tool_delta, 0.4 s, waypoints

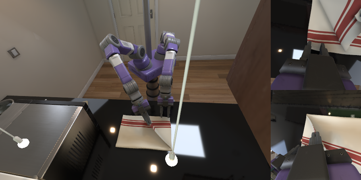R -6 645 417, 36 79 -50, -93 26 -25, 2. L 101 709 500, -8 88 -48, -99 0 17, 32. Camera 754, -9 68 73, 99 13 0

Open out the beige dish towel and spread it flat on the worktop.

R500500500500500500502 L500499500500500500500
